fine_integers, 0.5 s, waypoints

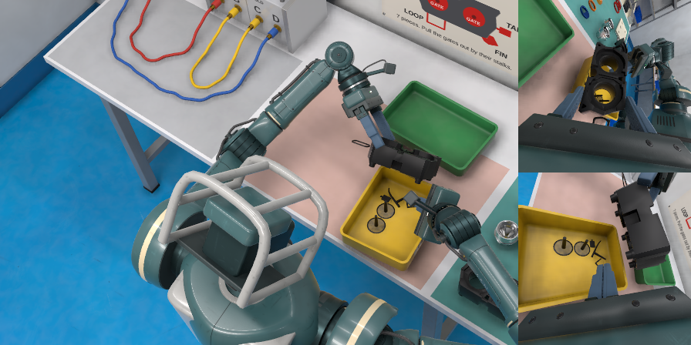R 439 -136 83, 43 61 -67, 82 5 57, 0. L 517 -8 136, -43 -75 -50, -70 -7 71, 73. Base. Camera -365 -492 1594, 39 39 -83, 54 -83 -14
43895,-13628,8321,-17313,-22470,-12687,15,51737,-771,13623,17665,-11283,579,7337,0,0,0

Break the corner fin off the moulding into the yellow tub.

43765,-13300,5615,-17776,-22340,-11853,21,51745,-740,13662,17647,-11266,604,6365,1,2,0
